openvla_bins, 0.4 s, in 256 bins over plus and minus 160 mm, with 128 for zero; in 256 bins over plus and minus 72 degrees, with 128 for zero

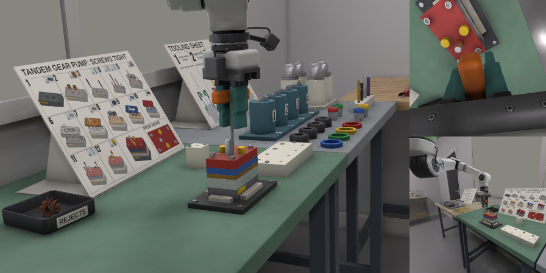R 50 -28 929, 6 98 21, 66 13 -74, 21. Base. Camera 1169, -6 -98 -21

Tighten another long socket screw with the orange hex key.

129 129 125 132 206 145 0 128 128 128
